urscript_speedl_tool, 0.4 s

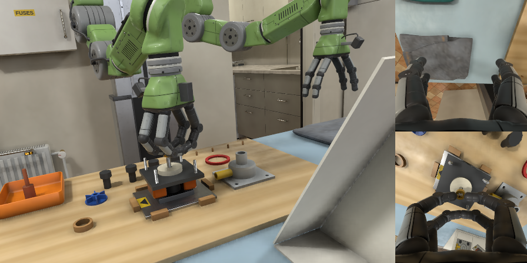R -58 176 524, 0 100 0, 63 -1 78, 11, tips 20 -14 131, 18 13 131, -18 5 129, -18 -5 129. L 366 127 836, 0 100 0, -91 0 -41, 126, tips 18 74 147, 18 -74 147, -18 -74 147, -18 74 147. Base. Camera 280, -2 25 97, 100 9 0

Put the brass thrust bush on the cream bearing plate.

speedl(in_tool([-0.001, 0.002, 0.022, 0.00, 0.00, 0.00]), a=5) # right
rq_move(255) # right
set_thumb([0.000, 0.000, 0.000]) # right
set_index([0.000, 0.000, 0.000]) # right
set_middle([0.000, 0.000, 0.000]) # right
set_ring([0.000, 0.000, 0.000]) # right
speedl(in_tool([0.000, 0.000, 0.000, 0.00, 0.00, 0.00]), a=5) # left
rq_move(0) # left
set_thumb([0.000, 0.000, 0.000]) # left
set_index([0.000, 0.000, 0.000]) # left
set_middle([0.000, 0.000, 0.000]) # left
set_ring([0.000, 0.000, 0.000]) # left
set_base([0.000, 0.000, 0.000])
